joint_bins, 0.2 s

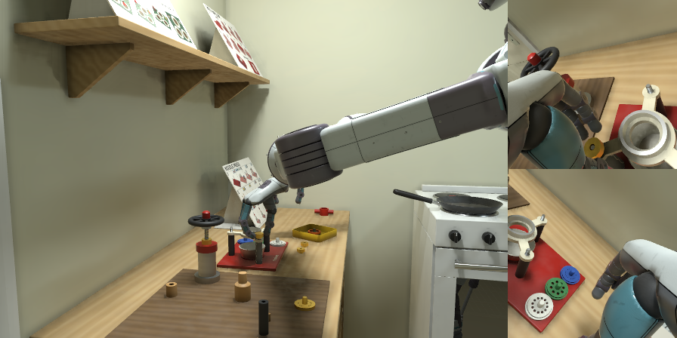R joints 79 66 -72 101 68 -49 16, 729 -358 165, 0 0 -100, 93 38 0, 38, tips 22 18 153, 21 98 155, 8 54 93. L joints 88 10 -89 84 40 -106 120, 733 -79 116, 0 1 -100, -66 -76 -1, 35, tips 21 -30 153, 34 -85 154, 9 -86 154. Torso joints 523. Base. Camera 281 1089 457, 37 -92 -12, -93 -37 -1

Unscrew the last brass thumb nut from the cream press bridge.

128 128 128 127 128 128 128 81 128 128 128 128 128 128 128 128 128 133 145 119 149 120 170 78 76 128 128 128 128 128 128 128 128 128 128 128 128 128
